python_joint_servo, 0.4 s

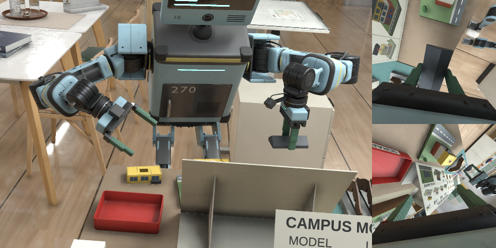R joints 88 61 -42 105 111 -57 -7, 568 -227 951, 35 80 -48, -70 57 43, 110. L joints 134 42 -89 97 -81 97 -36, 541 222 920, 0 0 -100, -100 1 0, 55. Torso joints 304. Base. Camera 1783 -279 1568, -90 13 -43, 12 99 5
right.servo_j([1.543, 1.072, -0.726, 1.834, 1.938, -1.002, -0.115])
right.gripper.move(0.110)
left.servo_j([2.338, 0.739, -1.551, 1.689, -1.421, 1.698, -0.625])
left.gripper.move(0.055)
torso.move(0.304)
base.move(0.000, 0.000, 0.000)

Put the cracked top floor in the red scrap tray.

right.servo_j([1.814, 0.800, -0.995, 1.693, 1.899, -1.191, -0.191])
left.servo_j([2.338, 0.740, -1.551, 1.690, -1.421, 1.697, -0.624])
left.gripper.move(0.044)
torso.move(0.305)
